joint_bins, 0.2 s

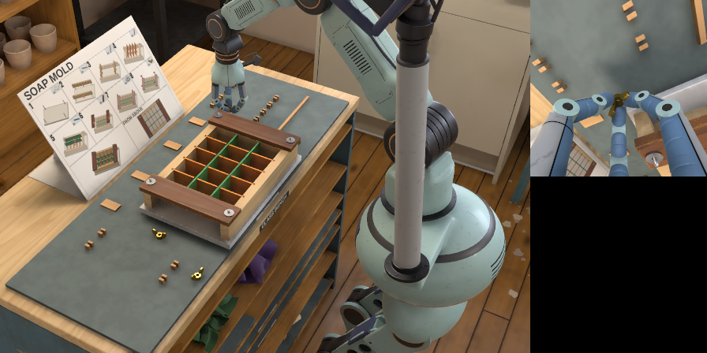R joints 13 34 89 2 49 -137, 524 -122 69, -1 0 -100, -54 84 0, 11, tips 0 -15 147, 12 8 146, -9 5 146. Torso joints 280. Base. Camera -287 1176 1168, 35 -66 -66, -88 -48 1

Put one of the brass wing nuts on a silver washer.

128 128 128 128 128 128 0 128 128 128 128 128 128 129 128 128 128 128 128 128
